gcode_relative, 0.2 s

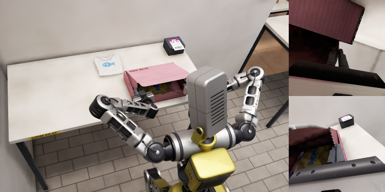R 500 -132 111, 96 3 -28, 1 -100 -9, 2. L 483 171 110, 96 7 -28, -10 99 -9, 11. Base. Camera -400 495 1196, 59 -25 -77, -28 -95 9

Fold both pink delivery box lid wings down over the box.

T1 G91 G1 X0.0 Y0.0 Z0.0 A0.0 B0.0 C0.0 S0.0
T2 G91 G1 X0.0 Y0.0 Z0.0 A0.0 B0.0 C0.0 S22.1
